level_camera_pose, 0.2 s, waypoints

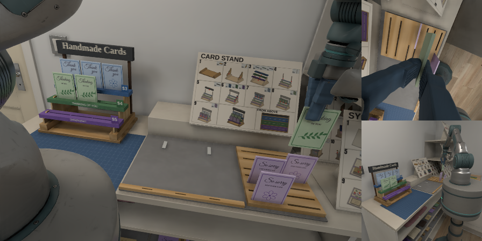R 358 199 482, 1 100 6, -12 6 -99, 4. Base. Camera 478, 4 45 89, 100 -8 0
R589550370501600506488506401004 B500500500

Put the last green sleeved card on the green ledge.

R579544376501600505488505401000
